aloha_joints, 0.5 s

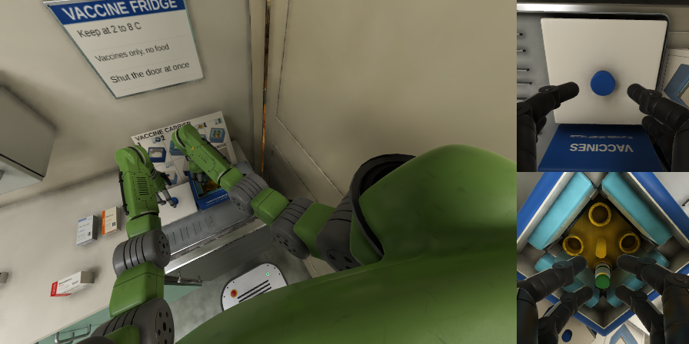R joints -21 30 29 41 137 124 24, 601 3 975, 0 0 -100, -70 72 0, 29, tips 18 -23 147, 18 22 147, -18 20 149, -18 -18 149. L joints -2 13 46 43 134 128 -44, 591 182 968, 0 0 -100, 100 -1 0, 47, tips 18 31 147, 18 -32 147, -18 -69 147, -18 51 147. Torso joints 825. Base. Camera 100 -30 1660, 50 -25 -83, -44 -90 0
[-0.031, 0.234, 0.801, 0.747, 2.347, 2.231, -0.773, 0.37, 0.018, 0.031, 0.147, 0.018, -0.032, 0.147, -0.018, -0.069, 0.147, -0.018, 0.051, 0.147, -0.369, 0.526, 0.511, 0.707, 2.386, 2.163, 0.417, 0.23, 0.018, -0.023, 0.147, 0.018, 0.022, 0.147, -0.018, 0.020, 0.149, -0.018, -0.018, 0.149, 0.825, 0.000, 0.000, 0.000]

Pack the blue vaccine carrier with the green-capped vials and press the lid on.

[-0.030, 0.235, 0.800, 0.746, 2.347, 2.230, -0.773, 0.37, 0.018, 0.031, 0.147, 0.018, -0.032, 0.147, -0.018, -0.068, 0.147, -0.018, 0.052, 0.147, -0.306, -0.025, 0.922, 1.039, 2.148, 2.508, 0.342, 0.21, 0.018, -0.021, 0.147, 0.018, 0.021, 0.147, -0.018, 0.022, 0.146, -0.018, -0.022, 0.147, 0.825, 0.000, 0.000, 0.000]
